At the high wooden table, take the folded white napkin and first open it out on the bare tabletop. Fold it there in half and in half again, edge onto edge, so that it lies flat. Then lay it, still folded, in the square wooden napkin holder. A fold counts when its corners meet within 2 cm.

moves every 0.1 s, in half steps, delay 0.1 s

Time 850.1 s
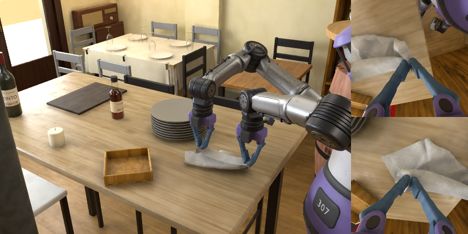C525 R517660520500600500578500438002e569597581 L552658490500600500578500438002e579585417

hold
hold
hold
hold
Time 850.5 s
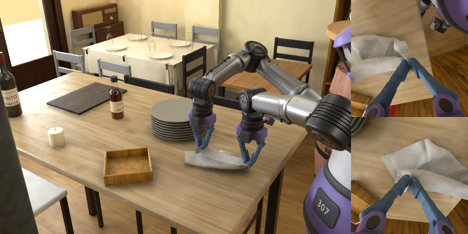C525 R517660520500600500578500438002e569597581 L552658490500600500578500438002e579585417

hold
hold
hold
hold
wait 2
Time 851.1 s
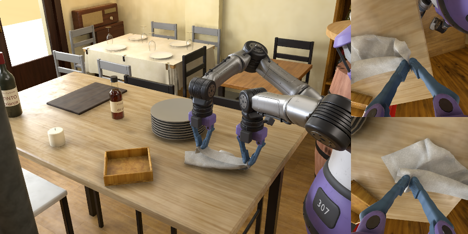C525 R517660520500600500578500438002e569597581 L552658490500600500578500438002e579585417

hold
hold
hold
hold
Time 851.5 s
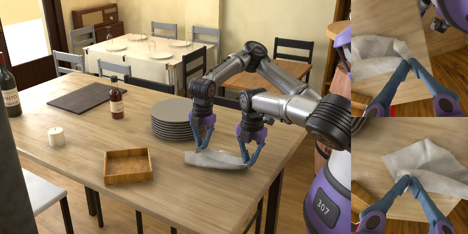C525 R517660520500600500578500438002e569597581 L552658490500600500578500438002e579585417

hold
hold
hold
hold
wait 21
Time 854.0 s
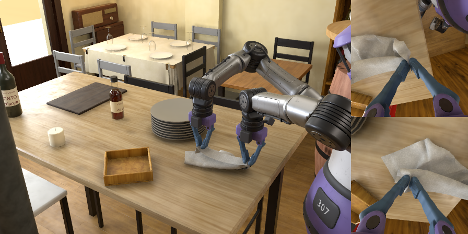C525 R517660520500600500578500438002e569597581 L552658490500600500578500438002e579585417

hold
hold
hold
hold
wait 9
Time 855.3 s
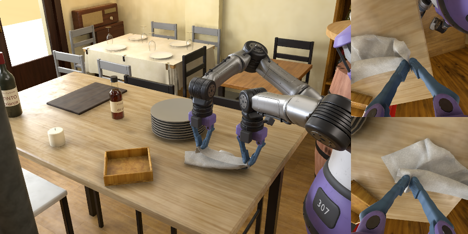C525 R517660520500600500578500438002e569597581 L552658490500600500578500438002e579585417

hold
hold
hold
hold
hold
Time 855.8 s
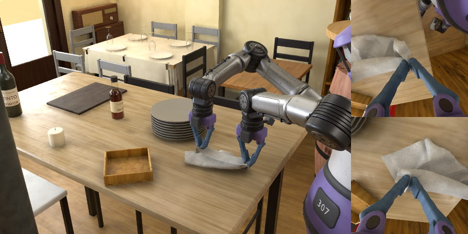C525 R517660520500600500578500438002e569597581 L552658490500600500578500438002e579585417

hold
hold
hold
hold
